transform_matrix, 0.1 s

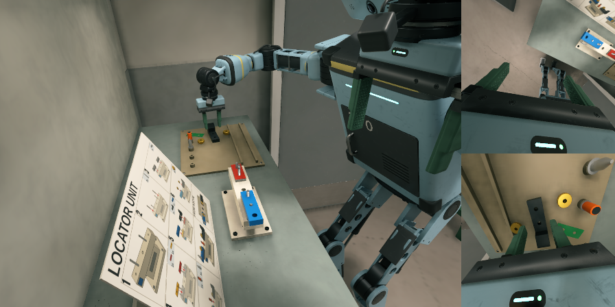R 435 -525 923, -1 0 -100, 100 -9 -1, 48. L 431 292 1239, 0 0 -100, 0 -100 0, 110. Base. Camera 721 501 1407, -28 -81 -51, -93 36 -5
right matrix: 0.088 0.996 -0.007 0.435 0.996 -0.088 -0.004 -0.525 -0.005 -0.007 -1.000 0.923; gripper: 0.048
left matrix: 1.000 0.000 -0.004 0.431 0.000 -1.000 -0.002 0.292 -0.004 0.002 -1.000 1.239; gripper: 0.110
base: 0.000 0.000 0.000

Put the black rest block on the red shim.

right matrix: 0.096 0.995 -0.008 0.436 0.995 -0.096 -0.004 -0.525 -0.005 -0.008 -1.000 0.908
left matrix: 1.000 0.000 -0.004 0.432 0.000 -1.000 -0.002 0.292 -0.004 0.002 -1.000 1.239
